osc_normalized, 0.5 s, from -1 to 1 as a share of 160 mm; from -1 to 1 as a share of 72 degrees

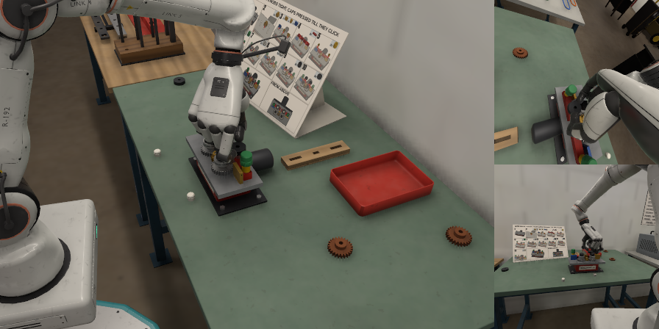R 517 144 112, 13 14 -98, -49 -85 -18, 15, tips 24 41 155, 25 91 156, 9 64 89, -14 61 79, -31 60 72. Base. Camera 358 -676 755, 17 75 -64, 98 -22 0

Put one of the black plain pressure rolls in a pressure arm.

[0.003, -0.006, -0.016, -0.002, -0.006, 0.000, 1.00, 0.000, 0.000, 0.000, 0.000, 0.000, 0.000, 0.000, 0.000, 0.000, 0.000, 0.000, 0.000, 0.000, 0.000, 0.000, 0.000, 0.000, 0.000]
